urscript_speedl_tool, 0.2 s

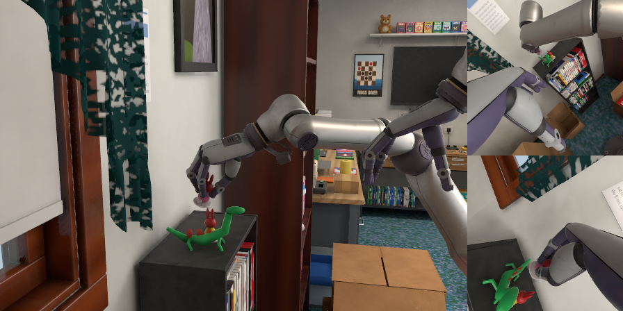R -61 265 1005, -36 88 30, -91 -25 -34, 9, tips 17 35 137, 23 58 137, 6 64 138, -12 57 134. L 307 190 798, 0 100 0, 90 0 -43, 106, tips 17 12 136, 28 -115 137, 6 -116 138, -18 -116 134. Camera 404, 0 18 98, 100 0 0

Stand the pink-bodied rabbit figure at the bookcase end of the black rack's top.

speedl(in_tool([-0.188, -0.113, 0.035, 0.07, -0.06, 0.26]), a=5) # right
rq_move(255) # right
set_thumb([0.000, 0.000, 0.000]) # right
set_index([0.000, 0.000, 0.000]) # right
set_middle([0.000, 0.000, 0.000]) # right
set_ring([0.000, 0.000, 0.000]) # right
speedl(in_tool([0.000, 0.000, 0.000, 0.00, 0.00, 0.00]), a=5) # left
rq_move(0) # left
set_thumb([0.000, 0.000, 0.000]) # left
set_index([0.000, 0.000, 0.000]) # left
set_middle([0.000, 0.000, 0.000]) # left
set_ring([0.000, 0.000, 0.000]) # left
